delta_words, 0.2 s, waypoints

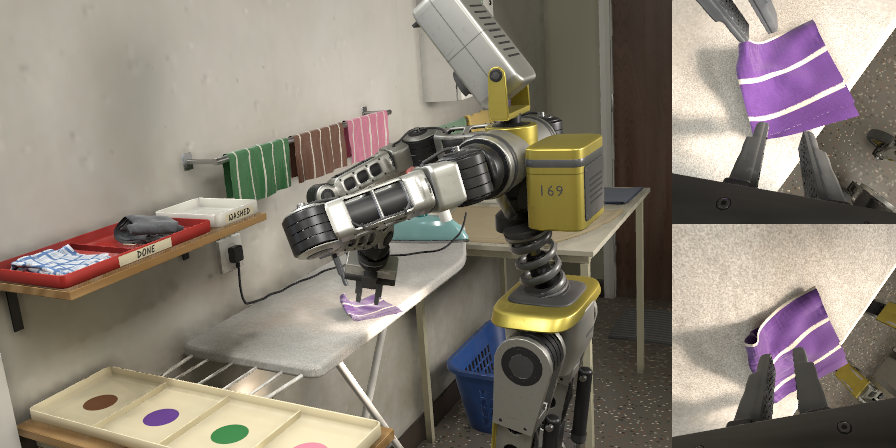R -22 560 1744, 23 97 -8, 96 -21 19, 18. L 14 575 1639, -14 86 50, 97 22 -11, 30. Base. Camera 1513, -2 24 97, 99 10 0

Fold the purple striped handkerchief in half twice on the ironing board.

R right 9 up 1 tipaway 1 tipleft 3 close 4 L right 17 down 1 near 6 tipaway 5 cw 8 tipleft 13 open 4 B499500500
